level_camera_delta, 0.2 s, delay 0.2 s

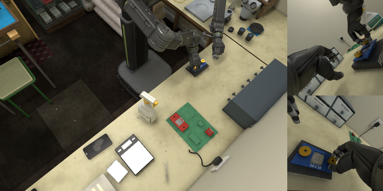R 307 1034 683, -1 100 0, 37 0 -93, 19, tips 12 22 105, 20 55 105, 5 53 105, -8 35 47, -18 35 43. L 439 1025 750, -5 71 -70, 5 71 71, 38, tips 13 -14 105, 20 -65 105, 5 -64 105, -8 -34 55, -18 -33 50. Base. Camera 1903, 0 90 43, 100 0 0

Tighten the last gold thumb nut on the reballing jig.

R502499500500485500512t500492500i500508500m500510500r500499501l501499501 L500500500500500500501t501500500i499500500r500500500l500500499 B500500500
